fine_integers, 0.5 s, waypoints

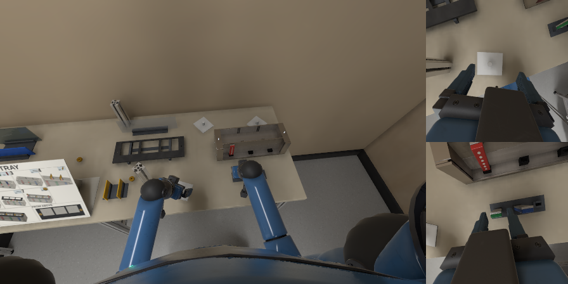R 468 -169 88, 42 0 -91, 0 -100 0, 44. L 408 104 125, 38 -22 -90, -50 -87 0, 94. Base. Camera 100 -7 908, 55 -6 -83, -10 -99 0
46807,-16869,8783,30683,61,6720,4429,40843,10384,12472,28548,-7631,6534,9400,0,0,0

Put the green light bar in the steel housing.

46846,-16797,8651,30682,67,6729,429,40843,10384,12472,28547,-7631,6535,9400,-11,12,1
